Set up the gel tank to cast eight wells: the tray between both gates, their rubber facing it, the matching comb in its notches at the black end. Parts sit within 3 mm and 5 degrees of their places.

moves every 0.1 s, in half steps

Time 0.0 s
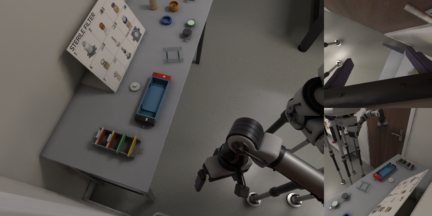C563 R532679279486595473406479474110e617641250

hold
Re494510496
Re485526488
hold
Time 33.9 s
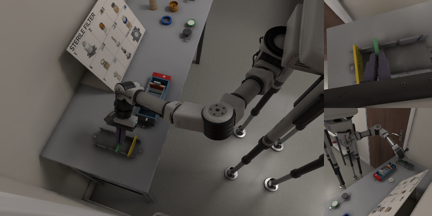C563 R448729328479577440406500533005e535661320

R501440502500502500500
R503444509500512500500
R509456518500524500500
R515466529500534500500
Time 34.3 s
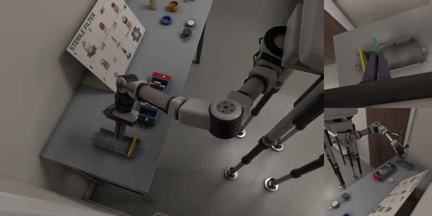C563 R449719330472577442410500543005e538654318

R520468538500538500500
R524472543500540500500
R525476546502542499500
R526480548502542499500e544510467
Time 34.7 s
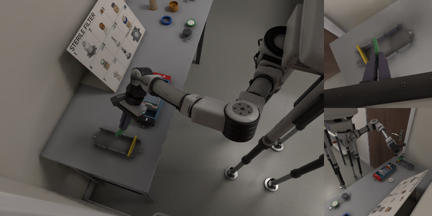C563 R454713339457577452426500567005e547649314

R526482550502542499500e541522466
R528486549500540500500e539514471
R528486549501542502500
R531488551501542502500
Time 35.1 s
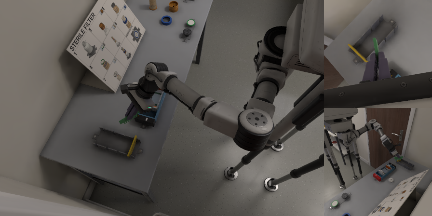C563 R460711349445577466448500585005e555651308

R531492551502542499500
R531494552502540499500
R531498552502540499500
R532502554500542500500
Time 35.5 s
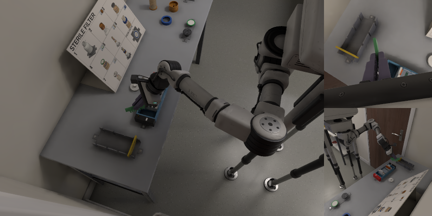C563 R466710359438577483474500596005e562651304

R531506552500542500500
R531510552500542500500
R531516551500542500500
R530524549500542500500
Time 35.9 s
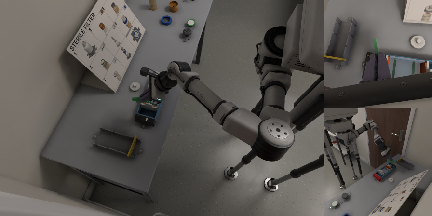C563 R473712370436577501503501600005e567654302

R529530545502540499500
R526536537502538499500e517520490
R518536527502534499500
R513530519500526500500
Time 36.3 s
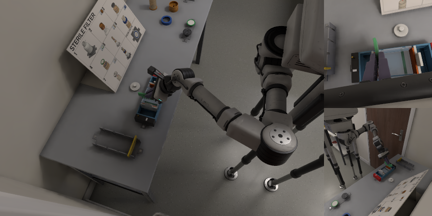C563 R477719377439577518527500596005e570658299

R508520510500516500500
R504510505500508500500
hold
hold
hold
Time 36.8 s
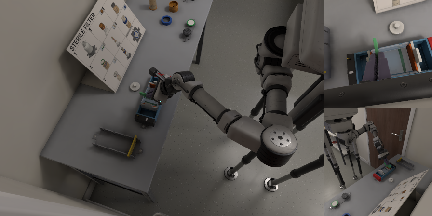C563 R478721378440577521532500595005e571660299

R500508500
R501516497
R502524499
R502526499
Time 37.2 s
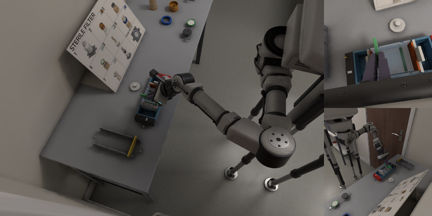C563 R478724377440577521532500595005e571662299

R503528501
R502528499
R500522500
R500516500500500500510
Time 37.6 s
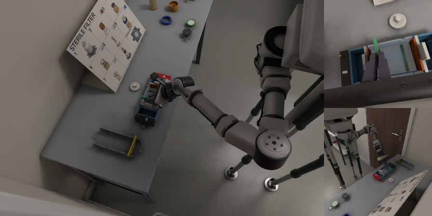C563 R478729377440577521532500595005e570666298

R500508500
hold
hold
hold
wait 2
